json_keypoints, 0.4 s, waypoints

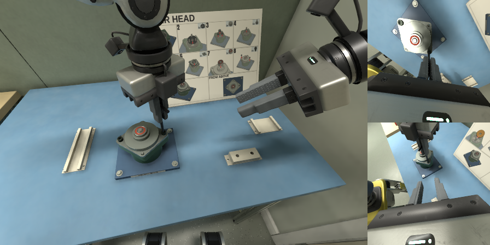R 329 -117 205, 12 76 -64, 99 -16 0, 30. L 354 50 148, -1 0 -100, 70 -72 0, 5. Base. Camera 118 -1 390, 66 0 -75, -1 -100 0
{"right": {"points": [314.7, -207.4, 282.5, 304.4, -112.7, 205.4, 353.4, -120.5, 205.3]}, "left": {"points": [355.1, 50.4, 268.4, 363.2, 41.3, 148.4, 345.6, 59.4, 148.5]}, "base": [0.0, 0.0, 0.000]}

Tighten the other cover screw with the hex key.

{"right": {"points": [314.9, -207.4, 282.9, 304.4, -112.8, 205.7, 353.4, -120.5, 205.5]}, "left": {"points": [355.6, 48.8, 267.6, 365.5, 47.3, 147.6, 345.7, 50.0, 147.6]}, "base": [-0.2, 0.0, 0.000]}
